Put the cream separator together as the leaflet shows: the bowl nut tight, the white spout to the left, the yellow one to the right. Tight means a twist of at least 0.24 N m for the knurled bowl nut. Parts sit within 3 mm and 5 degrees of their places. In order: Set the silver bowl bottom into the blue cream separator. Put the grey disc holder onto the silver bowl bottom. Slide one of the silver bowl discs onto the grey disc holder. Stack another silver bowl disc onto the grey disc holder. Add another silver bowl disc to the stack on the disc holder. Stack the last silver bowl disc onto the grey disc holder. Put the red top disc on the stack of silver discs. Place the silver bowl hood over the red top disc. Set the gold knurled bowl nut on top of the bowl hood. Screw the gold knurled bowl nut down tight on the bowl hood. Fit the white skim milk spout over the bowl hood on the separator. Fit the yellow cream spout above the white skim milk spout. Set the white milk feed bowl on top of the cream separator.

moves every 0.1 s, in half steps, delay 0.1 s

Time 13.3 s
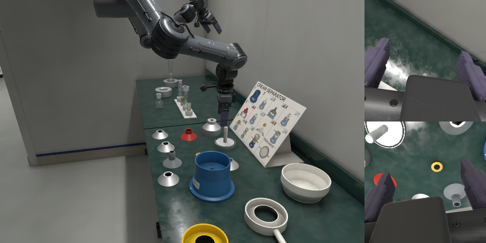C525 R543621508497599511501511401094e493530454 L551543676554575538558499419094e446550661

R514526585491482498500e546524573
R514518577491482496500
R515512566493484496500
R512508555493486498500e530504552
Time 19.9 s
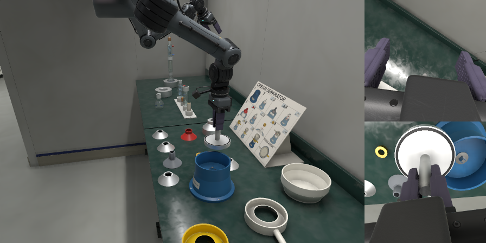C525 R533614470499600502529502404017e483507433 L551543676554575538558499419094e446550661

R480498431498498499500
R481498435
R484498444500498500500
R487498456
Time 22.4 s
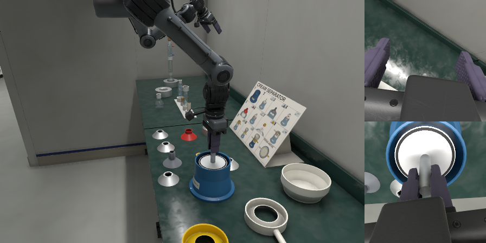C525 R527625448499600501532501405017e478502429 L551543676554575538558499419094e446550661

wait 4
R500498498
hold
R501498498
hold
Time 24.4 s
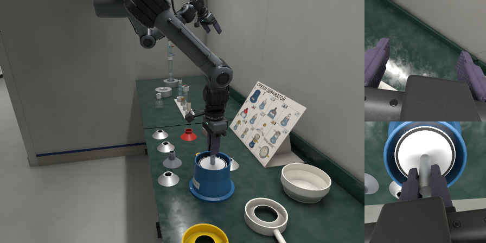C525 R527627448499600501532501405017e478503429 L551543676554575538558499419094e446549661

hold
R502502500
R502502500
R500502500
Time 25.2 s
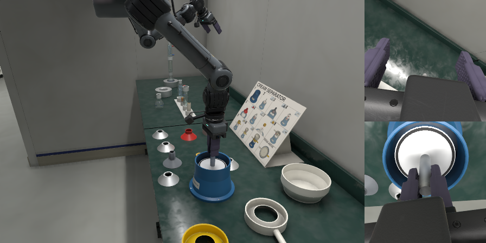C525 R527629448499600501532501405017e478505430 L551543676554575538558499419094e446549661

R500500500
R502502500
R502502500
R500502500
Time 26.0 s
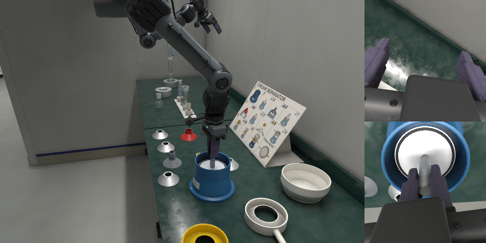C525 R527630448499600501532501405017e478506430 L551543676554575538558499419094e446549661

hold
R500498500
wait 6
R502500500
R502502500
hold
hold
hold
hold
hold
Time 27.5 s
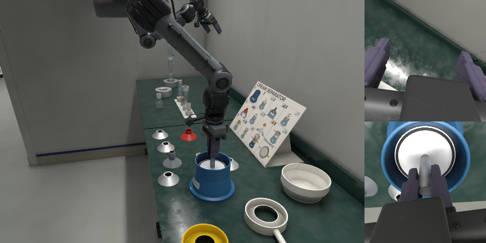C525 R527630448499600501532501405017e478506430 L551543676554575538558499419094e446549661

hold
hold
hold
hold
R500498500500500500500
hold
hold
hold
R500500500500500500534
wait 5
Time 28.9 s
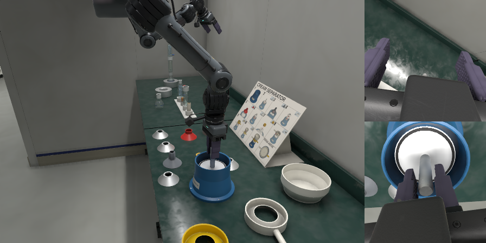C525 R527630448499600501532501405034e478506430 L551543676554575538558499419094e446549661

hold
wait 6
R500500502
hold
hold
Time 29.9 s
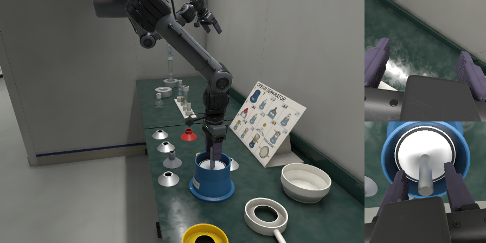C525 R527630448499600501532501405051e478506430 L551543676554575538558499419094e446549661

hold
R500494500
R500486500
R500472498
R498460499500502500500
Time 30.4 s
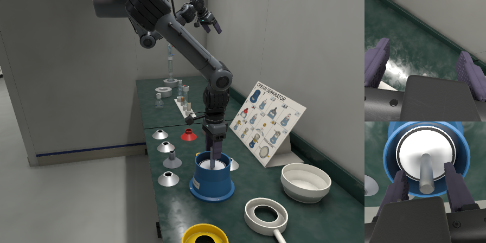C525 R527629448499600501532501405051e478505430 L551543676554575538558499419094e446549661

R491454506
R480458518
R469476531500502500500
R459492542
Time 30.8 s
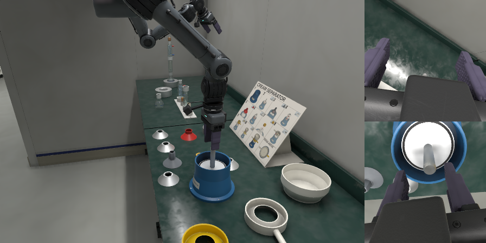C525 R525619450499600501531501405051e477497427 L551543676554575538558499419094e446549661

R455500551500502500500
R453502551500504500500
R453504551
R453506549500502500500
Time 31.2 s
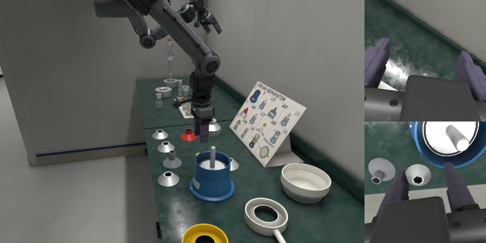C525 R515618461499600501528501404051e475496426 L551543676554575538558499419094e446549661

R455510551502504500500
R459516550
R458524546500502502500
R460532545500502500500
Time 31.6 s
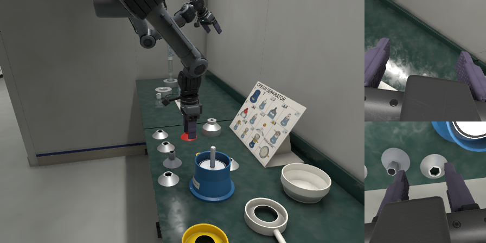C525 R505621472500600501526501404051e474499426 L551543676554575538558499419094e446549661

R460538543500504500500
R459542540
R461542539500502500500
R464542538
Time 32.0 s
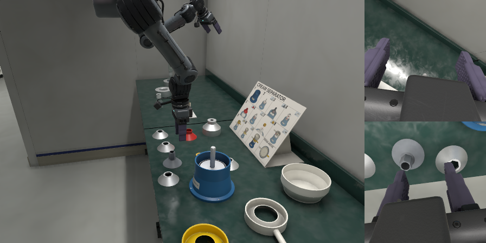C525 R495630482499600501524501403051e472511430 L551543676554575538558499419094e446549661

R468546535500502500500
R471552530
R479556522500502500500
R487556514e496538524
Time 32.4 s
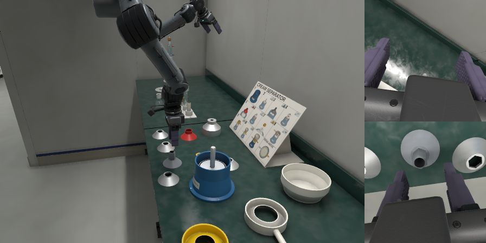C525 R489640489499600501523501403051e470519434 L551543676554575538558499419094e446549661

R494554508
R499550504
R500542502
R500534500
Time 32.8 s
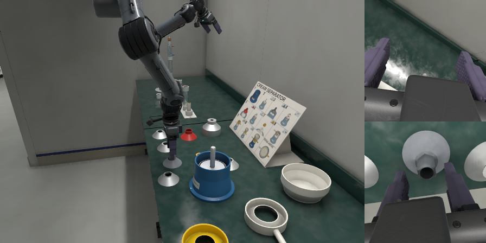C525 R487653491499600501522501402051e469528440 L551543676554575538558499419094e446549661

R500524500
R500516500
R500508500
hold
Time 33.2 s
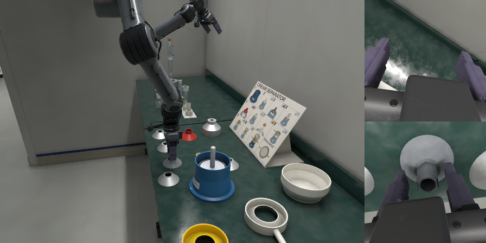C525 R487658491499600501522501402051e468531442 L551543676554575538558499419094e446549661

hold
R500500498500500500494
R501500496
hold
R501500498
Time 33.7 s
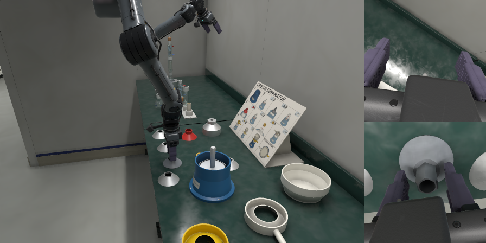C525 R487658491499600501522501403051e468531442 L551543676554575538558499419094e446549661

R501500498
R501500498500500500494
hold
R500500500500500500494
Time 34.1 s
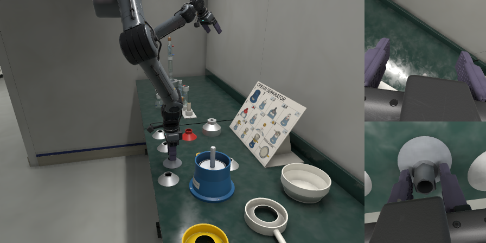C525 R487658490499600501522501403039e468531442 L551543676554575538558499419094e446549661

hold
R500498500500500500494
hold
R500500500500500500494
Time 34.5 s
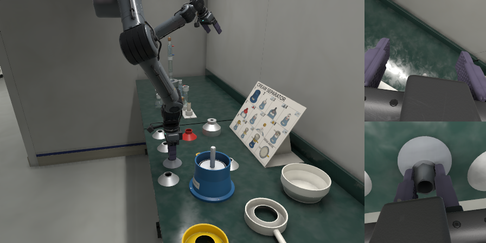C525 R487658490499600501522501403027e468530442 L551543676554575538558499419094e446549661

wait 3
R500502500500500500494
hold
hold
R500494500
R500484500
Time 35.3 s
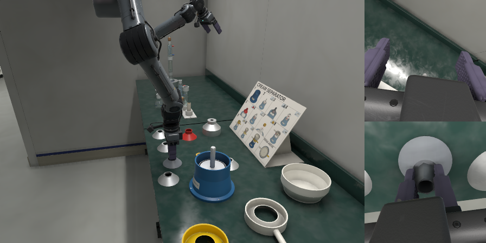C525 R487657491499600501522501403025e468530442 L551543676554575538558499419094e446549661

R500470500
R498460500
R500446500
R502436500
